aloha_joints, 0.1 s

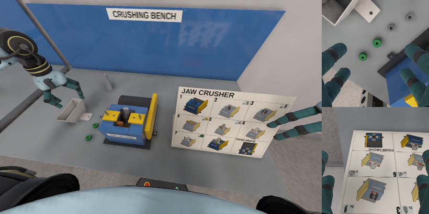R joints 90 100 -57 131 113 -114 -53, 284 -368 271, 0 0 -100, 0 100 0, 112, tips 19 -66 131, 19 66 131, -19 66 131, -19 -66 131. L joints -15 98 25 107 -81 96 -29, 402 428 202, 1 0 -100, 65 -76 0, 70, tips 18 43 131, 19 -43 131, -19 -43 131, -19 43 131. Torso joints 635. Camera 126 7 548, 60 5 -79, 9 -100 0
[-0.270, 1.702, 0.435, 1.874, -1.407, 1.682, -0.507, 0.62, 0.018, 0.043, 0.131, 0.019, -0.043, 0.131, -0.019, -0.043, 0.131, -0.019, 0.043, 0.131, 1.564, 1.741, -0.995, 2.295, 1.972, -1.987, -0.932, 1.00, 0.019, -0.066, 0.131, 0.019, 0.066, 0.131, -0.019, 0.066, 0.131, -0.019, -0.066, 0.131, 0.635]

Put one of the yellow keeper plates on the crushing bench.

[-0.286, 1.740, 0.479, 1.964, -1.344, 1.677, -0.208, 0.63, 0.018, 0.043, 0.131, 0.019, -0.043, 0.131, -0.019, -0.043, 0.131, -0.019, 0.043, 0.131, 1.562, 1.746, -0.999, 2.298, 1.969, -1.981, -0.935, 1.00, 0.019, -0.066, 0.131, 0.019, 0.066, 0.131, -0.019, 0.066, 0.131, -0.019, -0.066, 0.131, 0.637]
